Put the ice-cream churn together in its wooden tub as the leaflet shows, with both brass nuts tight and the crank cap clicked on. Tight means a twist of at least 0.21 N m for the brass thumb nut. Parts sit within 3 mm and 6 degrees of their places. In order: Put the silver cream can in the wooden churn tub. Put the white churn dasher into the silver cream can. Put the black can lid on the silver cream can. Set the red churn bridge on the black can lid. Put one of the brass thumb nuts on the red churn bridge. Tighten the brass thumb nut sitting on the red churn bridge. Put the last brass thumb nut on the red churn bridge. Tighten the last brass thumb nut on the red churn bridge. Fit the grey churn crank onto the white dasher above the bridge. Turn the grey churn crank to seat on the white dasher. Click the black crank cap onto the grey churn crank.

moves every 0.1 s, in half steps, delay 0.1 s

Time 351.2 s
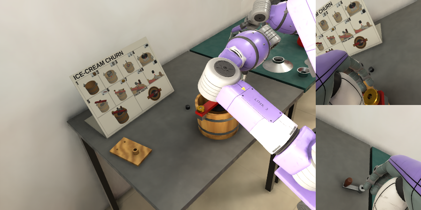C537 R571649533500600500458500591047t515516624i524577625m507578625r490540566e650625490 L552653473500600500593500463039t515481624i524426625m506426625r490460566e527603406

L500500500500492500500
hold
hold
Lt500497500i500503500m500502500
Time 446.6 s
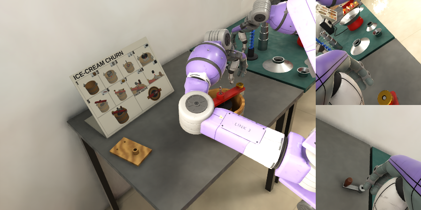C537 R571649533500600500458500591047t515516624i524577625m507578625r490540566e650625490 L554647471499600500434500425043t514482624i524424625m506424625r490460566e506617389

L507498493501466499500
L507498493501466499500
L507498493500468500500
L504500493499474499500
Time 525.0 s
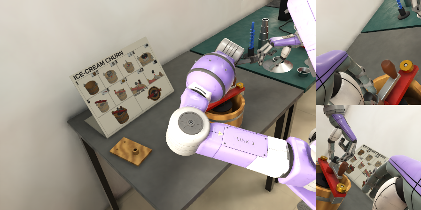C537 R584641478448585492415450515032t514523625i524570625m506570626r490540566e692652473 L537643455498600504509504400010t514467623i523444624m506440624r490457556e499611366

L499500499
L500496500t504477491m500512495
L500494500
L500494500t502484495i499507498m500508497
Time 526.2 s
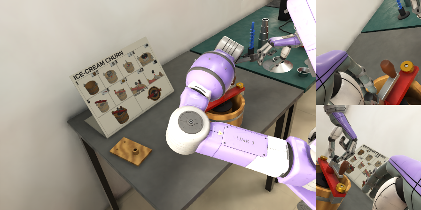C537 R584642479448585492415450515032t514523625i524570625m506570626r490540566e692652473 L536643455498600504509504400011t515468624i524444625m506440624r490456556e499611366

L500506500
L500506500t501484495m499508497
L499506501t501485495e501496499
L499508501
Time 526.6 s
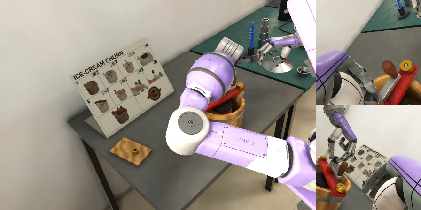C537 R584642479448585492415450515032t514523625i524570625m506570626r490540566e692652473 L536643455498600504509504400010t515468624i524444625m506440624r490456556e499611366

Lt501482494i498507497m500509496
Lt502480492i498508496m500510495
Lt502477491i498510496m500511495
Lt502476491
Lt503474489i497511495m500513494
Lt502480493i498508497m500510496
Lt501493498i499503499m500503499
Lt500501500i501500500m499500500
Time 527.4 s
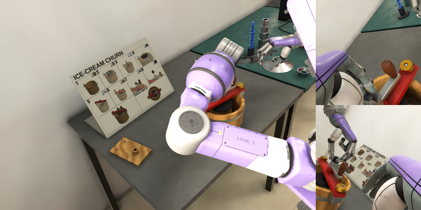C537 R584641479448585492415450515032t514523625i524570625m506570626r490540566e692652473 L536643455498600504509504400011t515469624i524444624m506440624r490456556e499610366

Lt500501500i500499500m500499500
Lt500501500i500498500m500498500
L500506500t500502500i500497500m500497500
Lt500505500i500491500m500494500r500501502
Lt500509500i500486500m500491500r500502505
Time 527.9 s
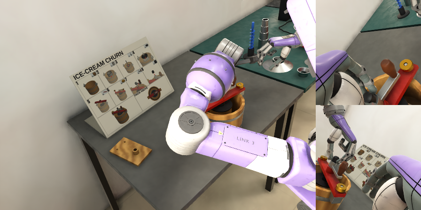C537 R584642479448585492415450515032t514523625i524570625m506570626r490540566e692652473 L536644455498600504509504400018t514472624i524440624m506436624r490457556e499611366

Lt501506500i500489501m500493501r500501505
Lr500501505
Lr500501505
hold
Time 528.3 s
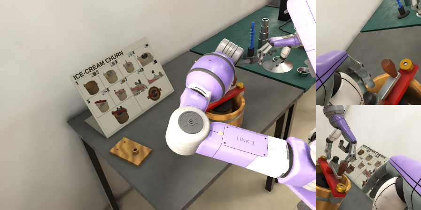C537 R584642479448585492415450515032t514523625i524570625m506570626r490540566e692652473 L536644455498600504509504400033t515478624i524429625m506429625r490459564e499611366

Lr500501503
Lt500500501
hold
L500498500
L500484500
L501468501499500499500
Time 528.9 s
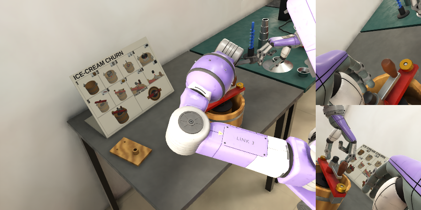C537 R584642479448585492415450515032t514523625i524570625m506570626r490540566e692652473 L536644455498600504509504400033t515478625i524429625m506429625r490460566e499610366

L500450500496500499500
L494438497494500497500
L477440490499504499500e501494496
L460454482504506498500e491514481
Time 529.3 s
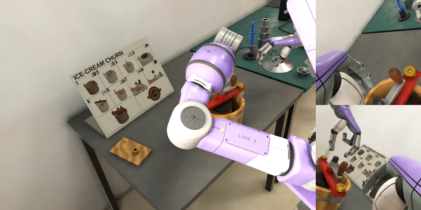C537 R584642479448585492415450515032t514523625i524570625m506570626r490540566e692652473 L535632455499600501508501400033t515478625i524429625m506429625r490460566e501607367

L442476477507508498500
L434490472510510501500
L432496471510512501500
L433496469511512499500
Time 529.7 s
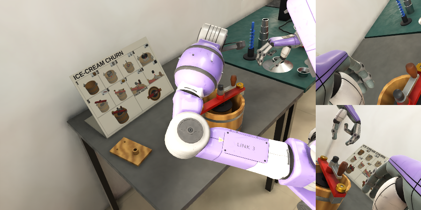C537 R584642479448585492415450515032t514523625i524570625m506570626r490540566e692652473 L523628450500600507501507400033t515478625i524429625m506429625r490460566e497613357

L432498471511512499500
L431498469511510499500
L431496472511510499500e496522453
L431496472511512499500e498520460
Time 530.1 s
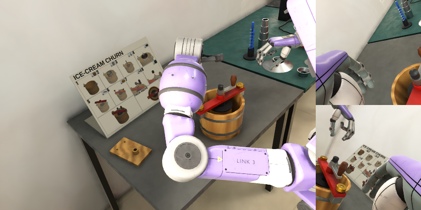C537 R584642479448585492415450515032t514523625i524570625m506570626r490540566e692652473 L507627443501599517492517402033t515478625i524429625m506429625r490460566e496619347

L431498472511512499500e500518465
L435500473510510498500
L445498477508508500500
L462498485506506500500
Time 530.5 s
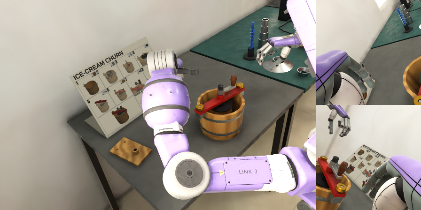C537 R584641479448585492415450515032t514523625i524570625m506570626r490540566e692652473 L495626438504597523485524404033t515478625i524429625m506429625r490460566e495623341

L480498492
L494500497
L500500500500500500500
hold
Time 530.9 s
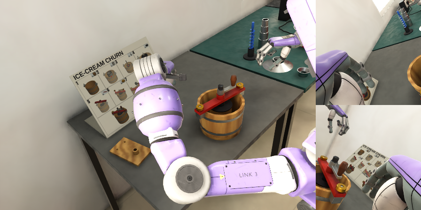C537 R584642479448585492415450515032t514523625i524570625m506570626r490540566e692652473 L491626437504597525483526405033t515478625i524429625m506429625r490460566e495624340

hold
hold
hold
hold
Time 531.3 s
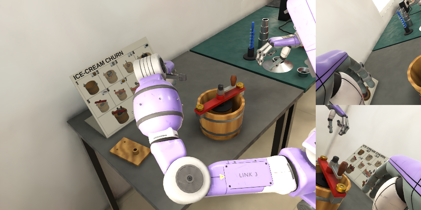C537 R584642479448585492415450515032t514523625i524570625m506570626r490540566e692652473 L491626437504597525483526405033t515478625i524429625m506429625r490460566e495624340

hold
hold
hold
hold
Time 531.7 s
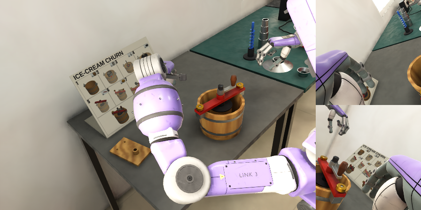C537 R584642479448585492415450515032t514523625i524570625m506570626r490540566e692652473 L491626437504597525483526405033t515478625i524429625m506429625r490460566e495624340

done
